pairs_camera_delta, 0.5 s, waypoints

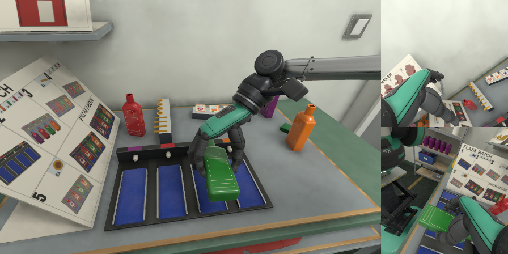R 58 87 377, 2 96 29, -99 5 -10, 52, tips 14 13 124, 20 80 125, 4 80 125, -13 80 122, -27 79 109. L -128 -284 281, -4 65 76, 9 76 -65, 96, tips 15 12 123, 21 -106 124, 4 -106 125, -13 -107 122, -28 -104 102. Base. Head -6 29. Camera 425, 1 -80 -60

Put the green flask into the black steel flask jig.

R: position x=+0 y=+0 z=-1 rotation rx=+0.1 ry=+0.0 rz=+0.0 grip=-15 thumb thumb_x=-1 thumb_y=+32 thumb_z=-8 index index_x=+0 index_y=-16 index_z=-2 middle middle_x=+0 middle_y=-8 middle_z=-2 ring ring_x=+0 ring_y=-4 ring_z=+0 little little_x=+1 little_y=-2 little_z=+0 | L: position x=+0 y=+0 z=-2 rotation rx=+0.1 ry=+0.0 rz=+0.0 | base forward=+24 left=-10 turn_left=+2.6
